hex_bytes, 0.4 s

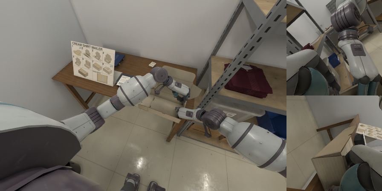R 285 718 384, 20 79 59, -97 5 26, 3, tips 23 51 151, 29 76 153, 6 73 153. L 254 622 422, 29 96 0, -92 28 26, 0, tips 21 -55 152, 30 -67 154, 6 -62 153. Base. Camera 756, 0 80 59, 100 0 0

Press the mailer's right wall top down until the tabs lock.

800800800800800800FFF7F18078038017F47F78008008007CC71D92674A7DA8E5FFF8037EF7F17FE8107F1800800800800800800
